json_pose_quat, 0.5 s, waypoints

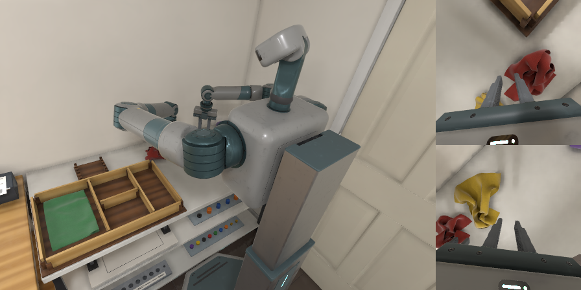R 638 -186 107, 0 0 -100, -71 -70 0, 34. L 670 21 37, 0 0 -100, 66 75 0, 34. Base. Camera -319 550 855, 62 -56 -56, -60 -79 12
{"right": {"position": [0.638, -0.186, 0.107], "rotation": [0.001, 0.922, -0.386, 0.001], "gripper": 0.034}, "left": {"position": [0.670, 0.021, 0.037], "rotation": [0.003, -0.353, -0.936, -0.001], "gripper": 0.034}, "base": [0.000, 0.000, 0.000]}

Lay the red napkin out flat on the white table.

{"right": {"position": [0.638, -0.185, 0.107]}, "left": {"position": [0.671, 0.021, 0.004], "rotation": [0.002, -0.330, -0.944, -0.001]}}
